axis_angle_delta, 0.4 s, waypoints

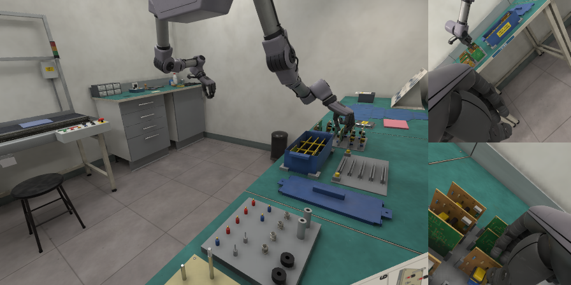R 464 -476 82, 0 -6 -100, 10 -99 6, 13, tips 15 33 124, 22 61 125, 5 61 125, -11 40 66, -27 37 60. L 408 324 196, 5 -9 -99, 10 99 -9, 8, tips 15 -35 124, 21 -58 125, 5 -58 125, -11 -40 66, -27 -38 59. Base. Camera -670 -659 427, 69 62 -36, 65 -76 -6

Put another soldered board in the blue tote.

right position: 0.0 0.0 0.0; gripper: 0.3; thumb: 0.0 0.5 0.0; index: -0.1 -0.6 0.0; middle: 0.0 -0.5 0.0; ring: 0.0 0.0 0.0; little: 0.0 0.0 0.0
left position: 0.0 0.0 0.0; gripper: 0.8; thumb: 0.0 0.0 0.0; index: 0.0 0.0 0.0; middle: 0.0 0.0 0.0; ring: 0.0 0.0 0.0; little: -0.1 0.0 0.0
base: 0.0 0.0 0.0
